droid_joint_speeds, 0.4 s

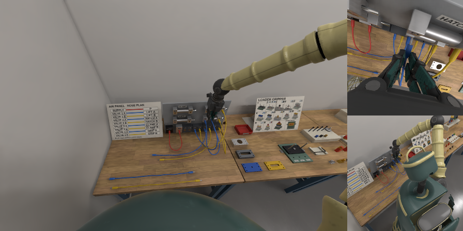R joints 137 25 26 112 -59 -41 40, 715 -181 282, 11 2 -99, 18 -98 0, 12. Torso joints 758. Head 6 43. Camera 132 8 812, 73 7 -68, 10 -100 0

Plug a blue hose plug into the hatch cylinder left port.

[-0.02, -0.01, 0.00, -0.03, 0.02, -0.01, 0.00, 1.00, -0.001, 0.00, 0.00]
